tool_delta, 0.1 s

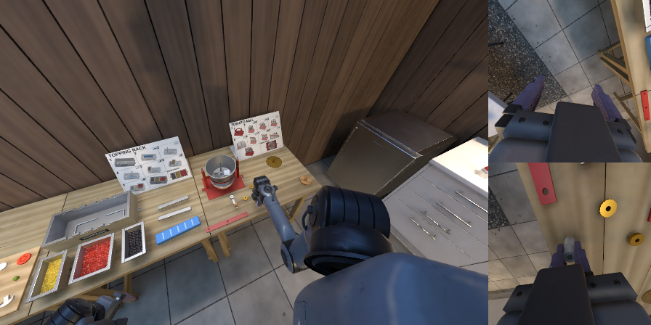R 89 905 485, 0 100 0, -41 0 91, 20. L -409 733 -22, 0 100 0, 28 0 96, 94. Base. Head -74 48. Camera 1748, 0 74 67, 100 0 0

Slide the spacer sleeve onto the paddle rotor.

R500501496500500500495 B500500500 E501500
